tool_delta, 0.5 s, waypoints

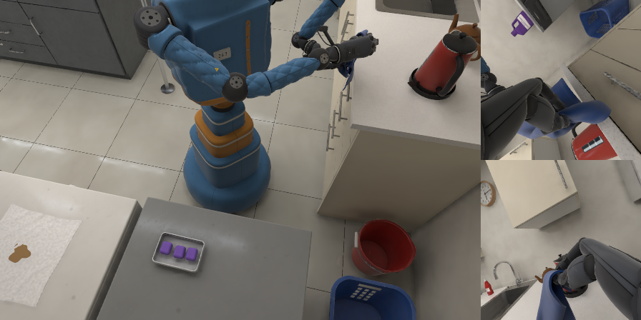R 443 711 948, 54 31 78, 82 -40 -41, 0, tips 17 37 125, 24 51 125, 6 52 125, -13 48 121. L 430 938 1078, 98 -3 -22, 22 0 98, 4, tips 17 -31 125, 24 -51 125, 6 -52 126, -13 -48 121. Camera 1888, -1 85 53, 100 1 0

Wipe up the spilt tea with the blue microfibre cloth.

R500500500500500500501t503525491i499488495m500493496r500500500 L500500500500500500496t502475491i499513495m500507496r500500499
